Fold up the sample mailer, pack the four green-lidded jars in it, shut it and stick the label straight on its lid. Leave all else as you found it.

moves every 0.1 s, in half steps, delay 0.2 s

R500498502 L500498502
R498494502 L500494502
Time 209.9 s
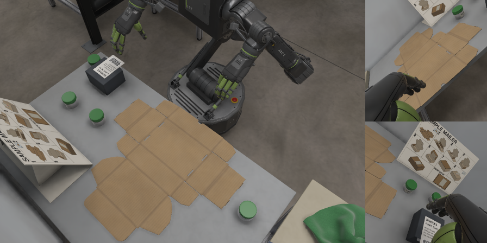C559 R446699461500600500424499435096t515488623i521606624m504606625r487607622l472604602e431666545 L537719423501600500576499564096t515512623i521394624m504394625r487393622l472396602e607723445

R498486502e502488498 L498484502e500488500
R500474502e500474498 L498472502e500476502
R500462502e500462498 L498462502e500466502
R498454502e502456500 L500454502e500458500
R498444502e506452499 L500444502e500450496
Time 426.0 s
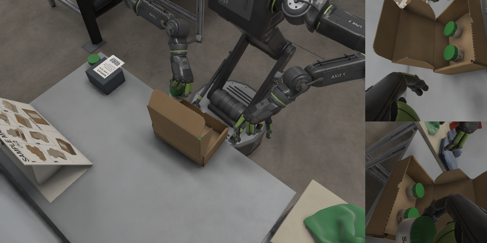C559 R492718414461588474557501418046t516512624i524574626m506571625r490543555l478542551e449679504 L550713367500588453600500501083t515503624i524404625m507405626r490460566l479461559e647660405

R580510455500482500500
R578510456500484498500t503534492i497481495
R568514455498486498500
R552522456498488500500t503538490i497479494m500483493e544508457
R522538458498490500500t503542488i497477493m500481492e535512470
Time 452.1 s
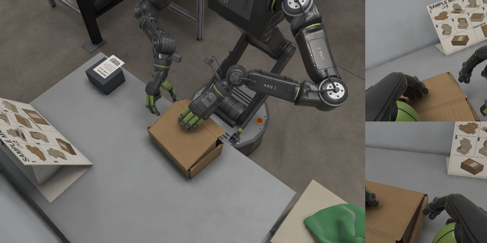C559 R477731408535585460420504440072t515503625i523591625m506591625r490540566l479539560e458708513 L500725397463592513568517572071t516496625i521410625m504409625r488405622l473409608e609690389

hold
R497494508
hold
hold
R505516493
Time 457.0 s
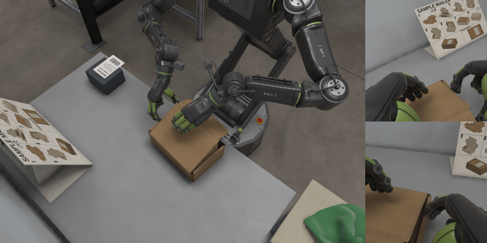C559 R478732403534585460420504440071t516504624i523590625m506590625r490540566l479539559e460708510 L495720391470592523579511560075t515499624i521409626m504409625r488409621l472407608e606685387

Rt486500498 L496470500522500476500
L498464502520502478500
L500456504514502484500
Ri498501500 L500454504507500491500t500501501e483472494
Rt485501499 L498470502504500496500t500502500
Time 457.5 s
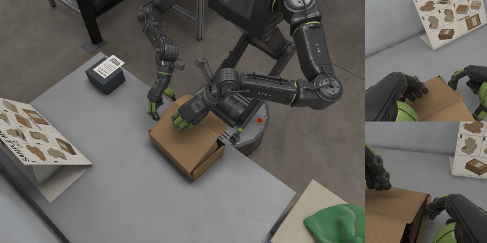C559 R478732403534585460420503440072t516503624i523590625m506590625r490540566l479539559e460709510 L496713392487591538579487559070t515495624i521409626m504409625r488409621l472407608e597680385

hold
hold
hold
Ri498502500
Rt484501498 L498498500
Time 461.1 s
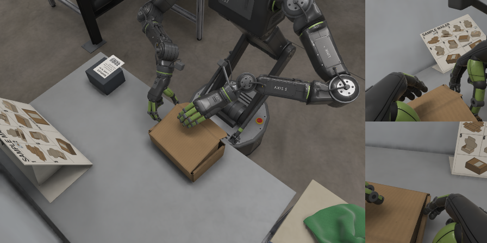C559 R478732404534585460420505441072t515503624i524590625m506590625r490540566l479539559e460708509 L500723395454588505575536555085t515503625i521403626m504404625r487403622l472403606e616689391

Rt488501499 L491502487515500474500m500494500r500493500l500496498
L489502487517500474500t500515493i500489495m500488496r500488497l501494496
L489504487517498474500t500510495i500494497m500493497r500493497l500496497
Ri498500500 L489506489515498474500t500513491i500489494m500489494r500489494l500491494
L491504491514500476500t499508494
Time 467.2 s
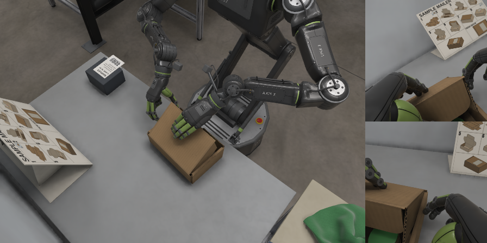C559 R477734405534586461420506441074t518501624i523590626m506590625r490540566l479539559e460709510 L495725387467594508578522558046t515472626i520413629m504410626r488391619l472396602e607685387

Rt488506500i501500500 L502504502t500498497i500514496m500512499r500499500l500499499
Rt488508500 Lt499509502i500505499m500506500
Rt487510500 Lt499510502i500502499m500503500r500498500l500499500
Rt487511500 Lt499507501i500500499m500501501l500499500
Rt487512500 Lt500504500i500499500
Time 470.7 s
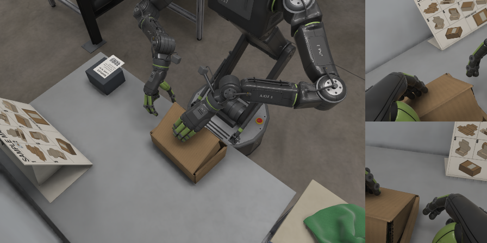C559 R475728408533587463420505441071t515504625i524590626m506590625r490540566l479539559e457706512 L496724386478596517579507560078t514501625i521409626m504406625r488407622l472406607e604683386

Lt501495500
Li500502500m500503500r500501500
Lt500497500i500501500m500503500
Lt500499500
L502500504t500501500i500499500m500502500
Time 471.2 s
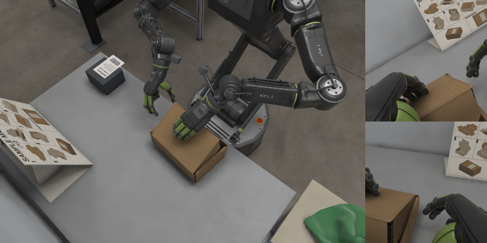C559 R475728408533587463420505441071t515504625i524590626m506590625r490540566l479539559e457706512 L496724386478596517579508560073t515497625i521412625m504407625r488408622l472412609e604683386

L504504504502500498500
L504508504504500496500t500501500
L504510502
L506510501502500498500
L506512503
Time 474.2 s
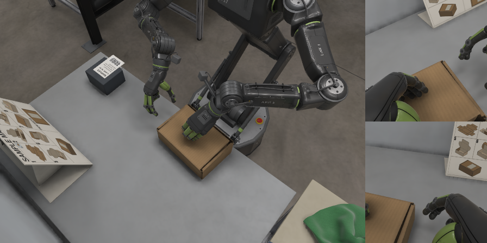C559 R475728408533587463420505441071t515504625i524590626m506590625r490540566l479539559e457706512 L505728391497590544577474559064t516490626i521412626m504409625r488404621l472405607e603682386

L509524509r499502501
L507524509r498503501
Lr497503502
Lr497504502
hold
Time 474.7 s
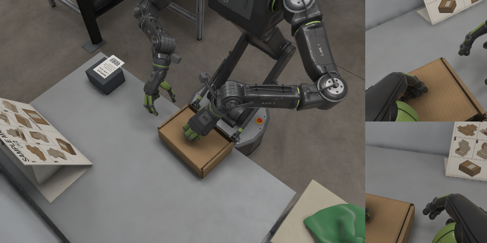C559 R475728408533587463420505441071t515504625i524590626m506590625r490540566l479539559e457706512 L506730392496591542577476559078t515500625i521406625m504406625r490404620l472405607e604683386

Lr496503502
hold
Lr495503503
Lr495504503
R495490511 L507514509
R480466536 L507494509r495504502
R464448560498500502500t500501500i500501500m500499500 L507470509
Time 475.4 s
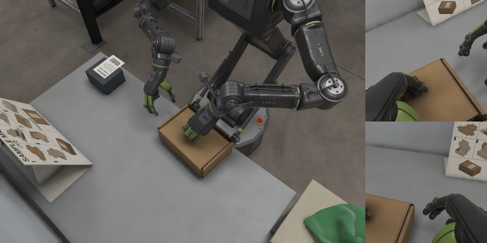C559 R475727409533587463420505441071t515504625i524590626m506590625r490540566l479539559e456705513 L505730392495591542577477559079t515500625i521406625m504406625r489405622l472405607e604682386

R464452574497500508500t501506500i500499500m500497500r500500499l500500499 L503450506
R468468580494502519500t500502500i500497500r500500501l500499500 L496446498500502502500t500492500i500505500m500508500r501504499l501504502
R472484581493502527500t500508500m500496500r500500499l500500499 L480464482493510513500t500490500m500510500r503507498
R474494581489502531500t500500499i500501500m500499500l500500501e485496588 L466484465490518523500t500489500i500512500m500512500r503507498l501511502
R476500579489502531500t500502500i500500499m500498500r500501500e492496591 L461492458489522527500t500489500i500512500m500512500r502511499l500514501
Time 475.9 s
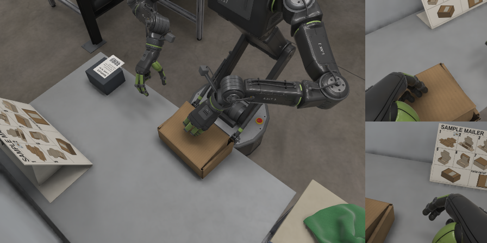C559 R465718428521588458419492442064t515508625i524588626m506587625r490540566l479539559e449703531 L504720390495591542579478556068t515494625i521410625m504412625r486412622l472408608e603680385

R476502579489502531500t500510499i500494499m500494499r500500499l500500499e499496591 L463494456487520526500t499502500i500512500m500512500r500512500l500512500
R476500581489502533500t500501500i500496500m500497500r500500501l501500500e504494594 L463496456485520526500i500512500m500512500r500512500l500510499
R476500581489504533500t500501500i500494500m500497500e510490595 L461494458485520528500i500505500m500505500r500505500l500504500e484512502
R476502581489504533500l500500501e516484599 L463494458485520528500i500505500m500505500r500505500l500505500
R476502579489502533500i500499500m500499500e520476598 L470496463486518524500i500505500m500505500r500505500l500505500
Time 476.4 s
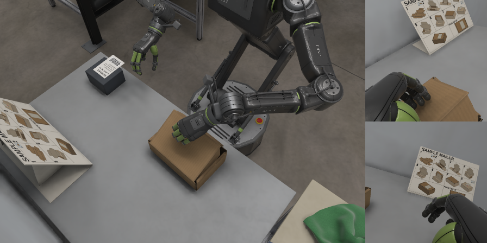C559 R457718449491585449425460447055t515513624i524584625m506582625r490540566l479539559e449701557 L493719378480592534592505539051t515494625i521428625m504429625r487428621l473426609e600683386

R474502579487502533500t501509499i500497500m500496499r500500499l500500499e522466598 L484498480492510515500m500505500l500505500
R474500579487504533500t500501500i500499500m500498500r500500499l501500500 L495498494i500505500m500505500r500505500l500505500
R476500581489504533500t501514499i499492500m500493499r500500498l500500499 Li500505500m500505500r500505500l500505500
R476502579489504533500t500502500i500495500m500496500r500500501l500500501 L502498502500500500500i500505500m500505500r500505500l500505500
R474502579489504533500t500499500i500499500m500499500r500500501 Li500506500m500506500r500505500l500505500
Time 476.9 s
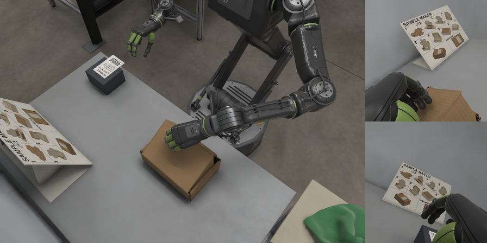C559 R449718471464572441441433455045t515518624i524579625m506578625r490540565l479539559e455691583 L488718373473591530593518531044t515495625i521434626m504436626r487435622l472433609e597685386

R474502579487502533500t500506499i500496500m500496500r500500499l500500499 Li500506500m500506500r500505500l500505500
R474502577487502533500t500498500i500499500m500500501r500500501l501500500 Li500506500m500506500r500505500l500505500
R473508565489502531500t500509499i500495499m500496499r500500499l500500499 Li500506500m500506500r500505500l500505500
R469528529492502523500t499498501i501500500m500500501r500500501l500500501 Li500506500m500506500r500505500l500505500
R465552494495502513500t500509499i500495500m500495499r500500499l500500499 Li500506500r500505500l500505500
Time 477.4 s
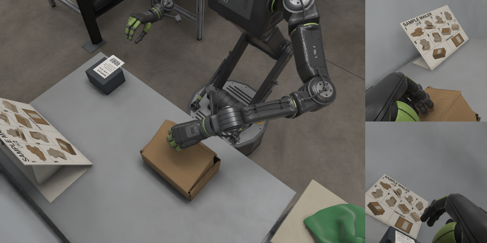C559 R441719492444551435464414464036t516523624i523573625m506574625r490540566l479539559e460677595 L488719373473591531593518531035t515495625i521443626m504445626r487443622l472441609e597685386

R460566468t500497501i500500501m500500501r500500501l500500501 Lt500488500i500503499m500501499r500507500l500506500
R464562462t501510498i499495499m500494499r500500499l500500499 Lt501474497i499509495m500503497
R479534476t500496501i500499500m500499501r500500501l500500501 Lt502460491i499514491m500507495l501503500
R495508494m500499500 Lt501471493i499511494
L502498502t500487497i499505499m501513496r500502500l501502500
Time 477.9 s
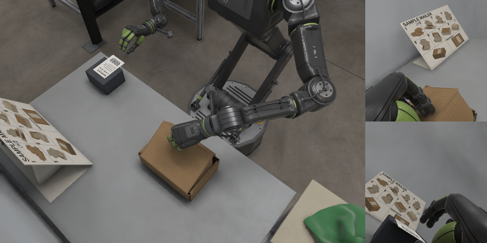C559 R431733486441547435468412466024t516530623i523569625m506569625r490540565l478539559e460692589 L488719373473591531593517531004t517473623i520456621m504451623r487451622l472449609e597685386

Lt500496499i499505500m500505501l500502500
Lt500501501i500503501m500500503
Lt500506501i501500501m500496502
R502498500 Lt500506501i501499501m500496502
Lt500505501
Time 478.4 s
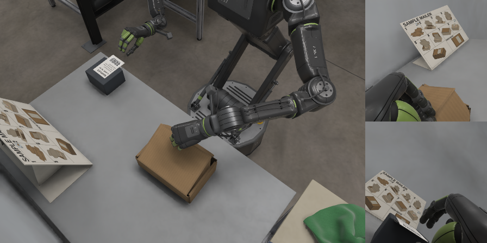C559 R431733486440547435468412466031t515524624i524569625m506570625r490540566l478539560e461692589 L488719373473591531593518531000t515470622i520457623m504458623r487453622l472451609e597685386

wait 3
R500498502
Lt500499500i500499500m500499500r500499500l500499500
R502496502 L502496500t500496501i500494502m499494501r500495500l499495500
R504496500 L504496500t500492501i500487502m499488502r500490501l501493500
R504496500 Lt500491501i500486502m500490501r500489500l500492500
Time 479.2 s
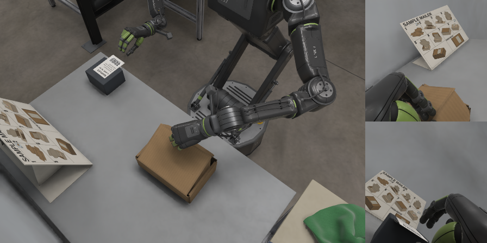C559 R431733486440547435468412466031t515524624i524569625m506570625r490540566l478539560e460692590 L488719373473591531593518531004t515474624i521455624m504454624r487451622l472450609e597685386

L502498502m500490500
Lm500495500l500494500
Lt499497499r500499500l500496500
hold
hold
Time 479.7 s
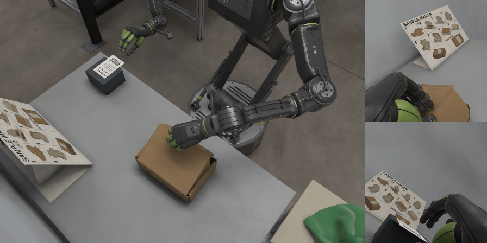C559 R432733486440547435468412466031t515524624i524569625m506570625r490540566l478539560e460692590 L488718373473591531593518531010t515466625i521441626m504441625r487441622l472439609e597685386

hold
R544484495 L498500502503498488500i500501500r500504500l500504500
R583470485500498502500i500501500m500501500 L496504502505496475500t500493498i500504498m500502499r500506500l500506500
R585470465498496502500 L496504500507496473500
R571478444496490502500t500499500m500501500 L496506500507496473500t501493498i500503499
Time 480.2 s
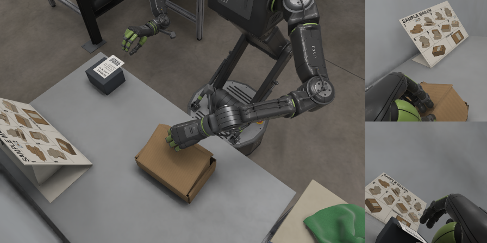C559 R440730484441547434469412466031t515524624i524570625m506570625r490540566l478539560e461693590 L488719373481593532594508533007t515464624i521442625m504441625r487444622l472442609e593684385

R559484425494486503500i500501500m500501500 L496506500507494471500
R551486414492484505500t500498500i500501500m500501500 L496508500507494471500t500497499
R549486410490482505500i500501500m500501500e501560438 L498516500509494471500
R549486410492482505500t500498500i500502500m500502500e499552432 L498522498509492473500t500498500i500501500
R501498506500500500500t500499500m500501500 L502496502500500502500t500497499i500502499m500501500
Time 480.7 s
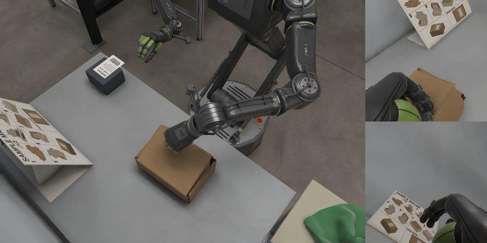C559 R457725464447541425476409467034t515522624i524571625m506571625r490540566l478539560e463709578 L488722373504592539591480537000t516458622i521445624m504443624r487447622l472445609e581680385

Ri500501500 Lt500496499i500503499l500501500
L507490505497502506500t500495498i500504499m500502500r500501500
Lt501494498r500501500
Lt501493498i500505499m500502500
R498500498 Lt501493497i499505498m500502499l500501500
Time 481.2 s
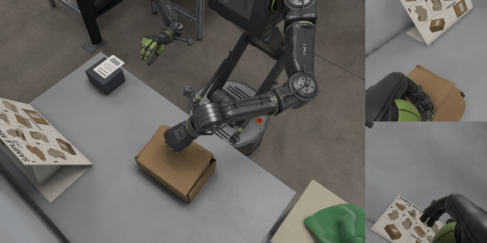C559 R457725464448541425476409467036t515521624i524573625m506573625r490540566l478539560e463709578 L488722373503592539591481537000t515456622i521446624m504445624r487448621l472445609e581680385

R513496474498496502500 L497502492502498498500t501496498i499504498m500501499r500499500l500499500
R532490442494490503500t500499500m500501500 L490508479502496496500t500505502i500501500m500500501r500501500l501500500
R540488421494486503500 L485514471501496494500t500503503i501502501m500502502l500501500
R542490417494484505500i500501500 L485516469503494492500l500502500
R542490419492484505500 L485516469503494492500t500498501i500504500m500503501
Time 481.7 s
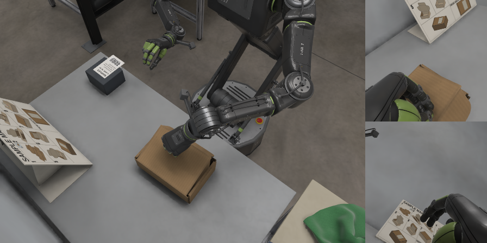C559 R462724453452538421479407469037t515521624i524573625m506573625r490540566l478539560e465716570 L486724369506592540590478539000t515459623i521446625m504447625r488449621l472446609e576679386

R542488419492484503500t500499500i500501500m500501500e504530425 L487514469501494494500t501493497i499505498m500502499
R544488417492484503500e502524421 L503498470498494502500t502479491i499512495m501505498
R545488415492484505500t500498500i500501500m500501500e508522419 L525478467493494513500t505466482i498519491m501508496
R549486412492484505500t500499500e511518416 L532464464488496521500t506462477i498522489m501510494
R549486410492484505500t500499500i500501500m500501500e511512414 L527460467486496524500t506465478
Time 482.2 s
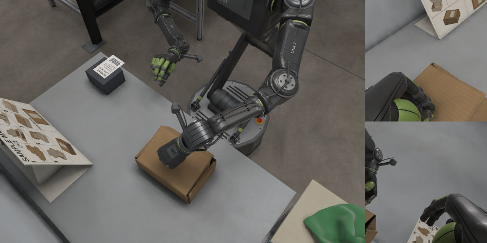C559 R474722429463530412487405473040t515520624i524574625m506574625r490540566l478539560e467725549 L485725359503591540587478544000t515454623i522448625m505450625r488450621l472447609e571678387

R545490409494486505500e515508410 L511458473487498526500i497523488
R539492409496490502500 L497458476487498528500
R535494408496494500500 L494470485490500519500
R533496408 L498486496
R521496435 L498494504498500502500
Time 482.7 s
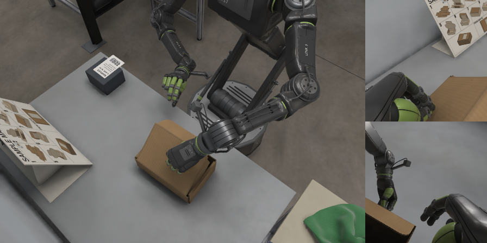C559 R486719402472524407493403477041t515519624i524575625m506575625r490540566l478539560e473727524 L487715351482594529589502546000t515451622i522447626m505450625r488450621l472447609e583679385

R508498477
hold
R499498506
hold
hold
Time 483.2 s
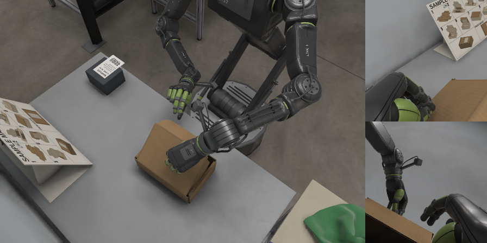C559 R489719394472524407493403477041t515519624i524575625m506575625r490540566l478539560e477727516 L486715351481594529589504546000t515451622i522447626m505450625r488450621l472447609e583679385

L502498502
hold
R498498504
R497498506 L500496504
L500496504
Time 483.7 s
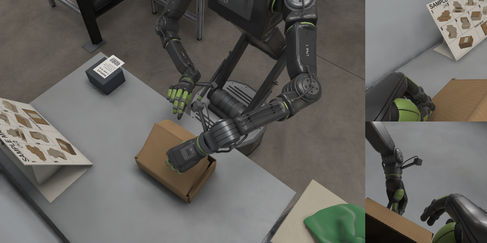C559 R489719394472525407493403477041t515519624i524575625m506575625r490540566l478539560e477727516 L487715351481594529589504546000t515451622i522447626m505450625r488450621l472447609e583679385

hold
hold
R495498486500498500500 L505500506
R489498471 L507502509
R486496465 L509502509
R484496465 L511502507500498500500
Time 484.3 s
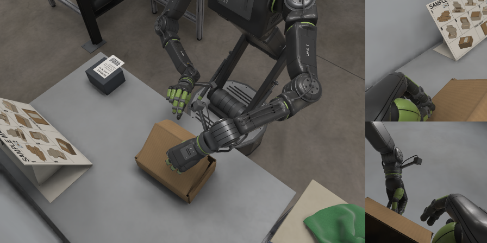C559 R488719392473525407493403477041t515519624i524575625m506575625r490540566l478539560e477725513 L487715352481594529589504546000t515451622i522447626m505450625r488450621l472447609e585680385

R484496465500498502500 L511502509
R487494469 L509502509
R495488486502500500500 L505500508
R502480502506500497500
R505476510508500497500 L501498506
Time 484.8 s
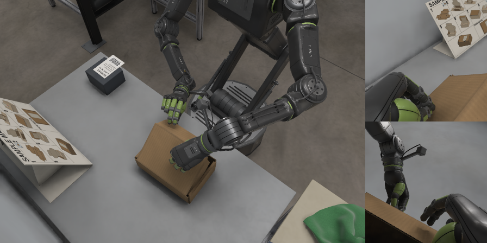C559 R484719382473525407494403476041t515519624i524575625m506575625r490540566l478539560e477722506 L490716353481594528588504547000t515451622i522447626m505450625r488450621l472447609e588681385

R507476511506500497500 L503500506
R509486511508500497500 L505504508
R509496511512500497500 L505510510t505471482i497522490m499510495r500503501l500504500
R509500513514500497500 L507514511t504476486i497519491m499509496
R509500513512500497500 L507514511t504480490i498516493m500507497r500503500
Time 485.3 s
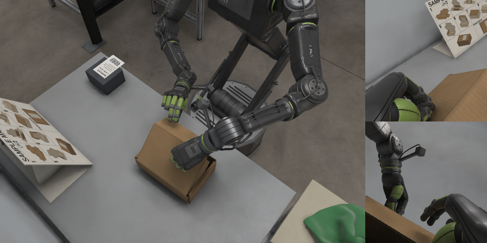C559 R486715384474532409491405469042t515518624i524575625m506575625r490540566l478539560e477723509 L490717354481594529588504547000t515451622i522447626m505450625r488450621l472447609e589681385

R509502511514500497500 L507518511t504486493i498513494m502505498
R509508511516500496500 L509522513t503491497i497508497m501503499
R507510511514500497500t500502500 L508524515t501499500i496502499m501502500r500501499
R507510509514500495500t500503500 L507526513t502501500i499503499m501502499r500498499l500496500
R505510506515500494500 L507528511t502501500m501502499
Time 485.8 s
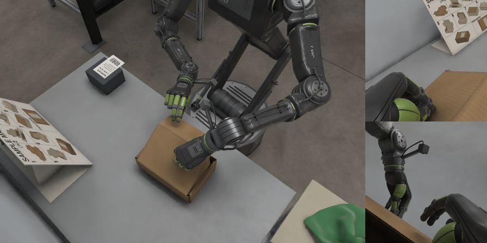C559 R489717387476545414488411456043t515517625i524575625m506575625r490540566l478539560e476724511 L492722356481594528588504547000t514448621i522450625m503450625r487452622l472451609e593683385

R504510504516500496500 L507528511t502498499i499505498m501503499e508504501
R502512504516500496500t500504499 L507528511t502496499i498506498
R502512502516500496500 L507526509
R500512500514500497500t500504499 L505526510t503494498i498507497m500504498
R500510500514500497500 L505526508t503495498
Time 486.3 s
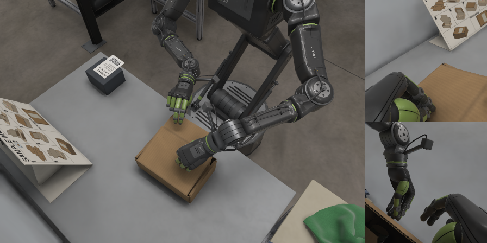C559 R490722388478558422484419444042t515518624i524575625m506575625r490540566l478539560e473721509 L494728358480594528588504547000t514449621i522450625m504449625r487450621l472447609e595685386

R500508500514500497500t500503500 L503526508
R500508500512500497500 L503524508t503493497i499507497m501504498
R500504500508500497500 Lt504491496i499508497m501505498
R500498502 L503508506t504490496
Lt504490495i498509496
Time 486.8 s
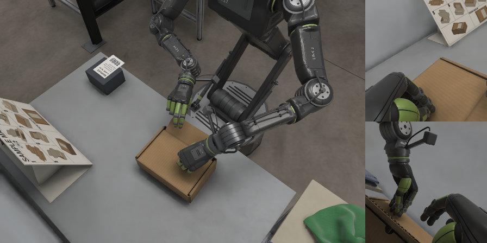C559 R490726387479568429482427435041t515519624i524575625m506575625r490540566l478539560e471718507 L494734359480594528588504547000t513448621i522451625m503449625r488451620l472447609e595687386

Lt503492497i498508497
hold
Rt500502500 Lt504491495i499509496
Rt499501500 Lt503494497i499507497m501504498r500499501
Lt503492497i498508497m501505498
Lt504486493i498511495m501506497r500500501
Rt500501500 Lt504487494i498511495
Lt503492496i498508496m501505497r500499501
Lt504489495i497509496m502506497r500500501
Rt500501500 Lt504486493i498511495r500501500
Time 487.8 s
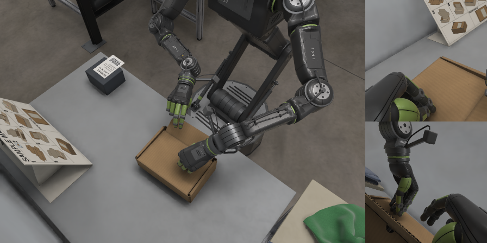C559 R490725387480568430481427434041t515519624i524575625m506575625r490540566l478539560e471718507 L494734359480594528588504547000t513448621i522451625m503450625r488451620l472447609e596687386

Lt505481490i498514494m502508496
Lt505480489i499514493
Lt504481490i497513494
Lt503483490i496512494
Lt506479487i500515492m501511495
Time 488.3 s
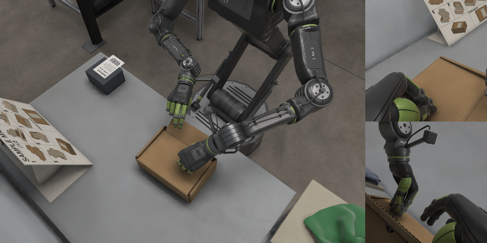C559 R490725387480568430481427434041t515519625i524575625m506575625r490540566l478539560e471718507 L494734359481594528588504547000t513448621i520452625m504448625r488452620l472447609e595687386

Lt508476486i501515492r500501500
Rt500500499 Lt508472482i500518491m501513494
L502506504t507471482r500501500
L503510506t507471481i498518490m500514493r500501500
R498498504 L501512510502498498500t506473483i498517491m500513494
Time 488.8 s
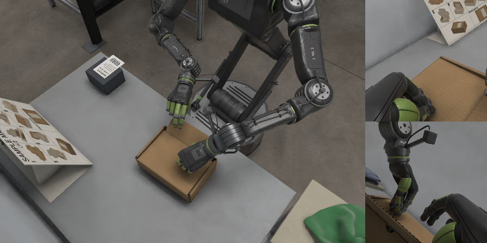C559 R490725387480568430481427434042t515519624i524575625m506575625r490540566l478539560e471718507 L494734359480594528588504547000t514447621i521453624m505447625r488454619l472447609e596687387

R496498517t500500501 L496512523t506474483i498516491
R491498529500502500500 L492512535t506471481i498517490
R488498535e485500526 L488512541502502498500t507476485i498515492m502512495r500499500
R488498535e483498526 L486512544t507475485i498516492
R490498535e485502528 L484510544502504500500t507474483i498516491
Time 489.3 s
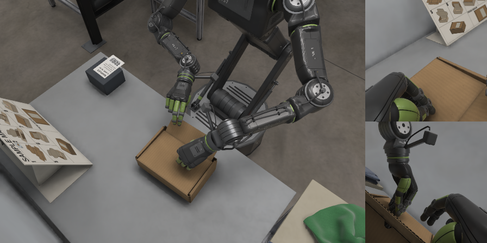C559 R489725392479568430481427434042t515518625i524575625m506575625r490540566l478539560e469719511 L493734364481594528588504547000t513446620i521454624m503449625r488455619l472447609e596687387

R490500535500502500500e489504527 L486510542i497517491m501512495
R488498535 L486510542t506474483
R490498535500502500500 L486508542t506472482m500513494
R490498535 L486508542502502498500t505472481
R487498533500502500500 L486508542m498513494
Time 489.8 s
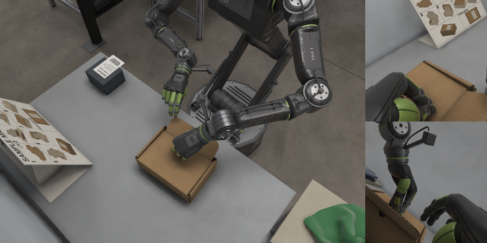C559 R485725402478568430480427435042t515518625i524575625m506575625r490540566l478539560e465719520 L489735374481594528589504546000t515448621i522454624m507448625r488455618l472447609e595688387

R487498533 L486506542502504500500
R490498535 L486506542
R490498535500502500500 L486506542
R490498535e489496529 L486506540500502500500
R490498535500502500500e487494530 L486504540t505473482i497516491l500504500
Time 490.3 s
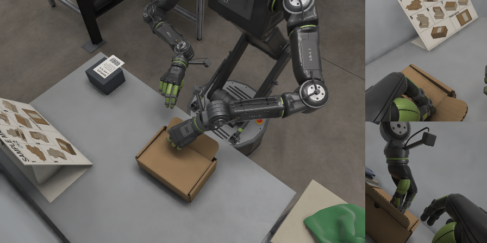C559 R482725411477568431479427435042t515518625i524575625m506575625r490540566l478539560e463720528 L486735383482594529589504544000t515448621i522454624m507448625r488455618l472447609e593690387

R488498535 L486506540502502498500t504477486i497513493m497512495r500498501
R490500535500502500500 L486506540t503482490i497511495m497510496r500498502l501503500
R489498533 L488506539500502500500t503487494i498508497m499509497r500497502
R494498521 L495506529t503494497i497504498m502506498
L499506512t501500500i496501499m501503499r499496502
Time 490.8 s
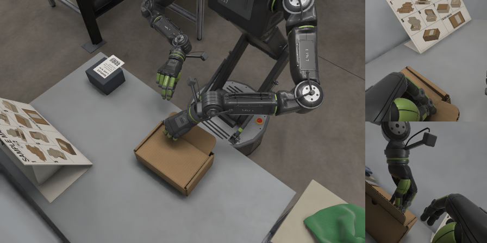C559 R479725420476568431478427435042t515518625i524575625m506575625r490540566l478539560e461719537 L482735392482594529590504543000t515445620i524454624m503450624r489455619l472451609e590691388

Lt501504502i498501499m500502499r499496502
Lt502504502
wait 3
R500500500
hold
hold
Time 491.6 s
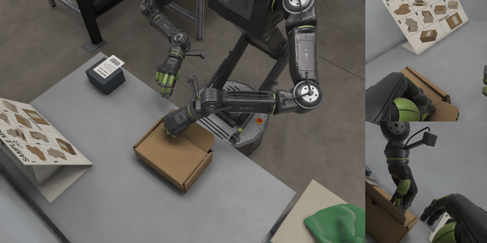C559 R479725421476568431478427435042t515518625i524575625m506575625r490540566l478539560e460719538 L482735393482594529590504543000t513446620i521452624m503450625r488454619l473451609e590691388

hold
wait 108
L504476500
R500498500502500498500t500498500i500502500m500502500 L508446495e503470490
R491496487506504485500 L509430489500492498500l500496500
R481494474511506475500t500496500i500504500m500504500 L511436487500482496500m501502499
